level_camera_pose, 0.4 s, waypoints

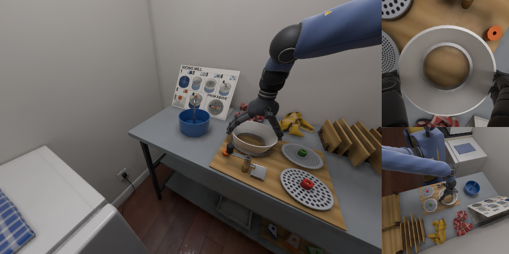R 283 364 456, 0 100 0, -97 0 25, 152, tips 0 -105 168, 15 107 167, -15 107 167. Base. Head 15 35. Camera 428, 0 58 82, 100 0 0
R571591364500600500403500525152t500500500i500500500m500500500 B500500500 E500500

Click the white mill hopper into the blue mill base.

R571585364500600500403500526152t500522510i500484508m500484508
